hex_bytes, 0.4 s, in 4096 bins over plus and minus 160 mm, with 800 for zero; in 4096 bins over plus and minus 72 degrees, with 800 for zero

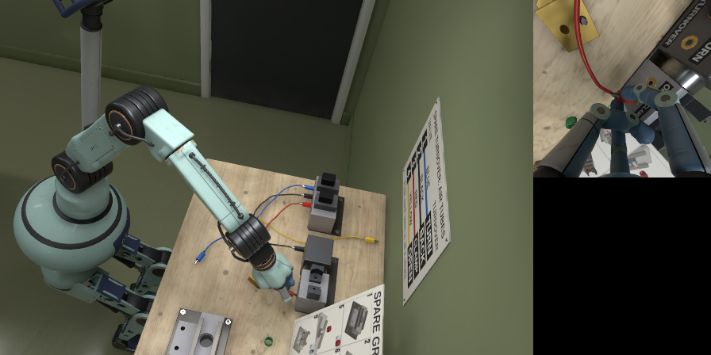R 151 1084 549, 43 90 -4, 90 -44 -6, 17, tips 0 28 101, 11 1 143, -11 -2 143. Camera 1137, 7 76 64, 100 -10 0

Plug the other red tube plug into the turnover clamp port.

7F3832819800800800FBC800800800800800800800800800
